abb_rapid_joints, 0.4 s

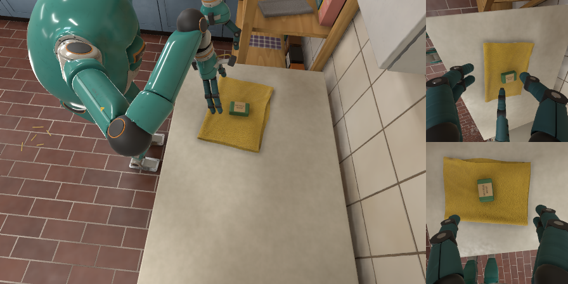R joints 105 77 -48 123 -91 100 -16, 486 -212 999, 35 -2 -94, -8 -100 0, 126, tips 0 -75 145, 12 74 146, -12 74 147. L joints 143 40 -81 95 -76 87 75, 478 -53 1040, 25 -5 -97, 95 -18 26, 80, tips 0 49 145, 12 -48 147, -12 -48 147. Torso joints 381. Camera 490 -718 1598, -1 47 -88, 99 9 4
T_ROB_R: MoveAbsJ [104.8,77.2,-47.7,123.1,-91.1,100.4,-15.7], vmax, fine, tool0;
T_ROB_R: g_MoveTo 126.1;
T_ROB_R: Set_thumb [0.0,-75.5,145.1];
T_ROB_R: Set_index [11.5,74.0,146.3];
T_ROB_R: Set_middle [-11.5,73.7,146.6];
T_ROB_L: MoveAbsJ [142.6,40.1,-81.0,94.6,-75.7,86.6,75.1], vmax, fine, tool0;
T_ROB_L: g_MoveTo 79.8;
T_ROB_L: Set_thumb [0.0,49.2,145.3];
T_ROB_L: Set_index [11.5,-47.8,146.9];
T_ROB_L: Set_middle [-11.5,-47.7,146.8];
Set_torso [381.1];

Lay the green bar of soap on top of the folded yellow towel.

T_ROB_R: MoveAbsJ [105.9,80.4,-45.2,125.9,-86.6,102.3,-14.9], vmax, fine, tool0;
T_ROB_R: Set_thumb [0.0,-74.7,144.9];
T_ROB_R: Set_index [11.5,74.3,146.2];
T_ROB_R: Set_middle [-11.5,74.3,146.1];
T_ROB_L: g_MoveTo 80.6;
T_ROB_L: Set_thumb [0.0,49.8,145.2];
T_ROB_L: Set_index [11.5,-48.1,146.9];
T_ROB_L: Set_middle [-11.5,-48.3,147.1];
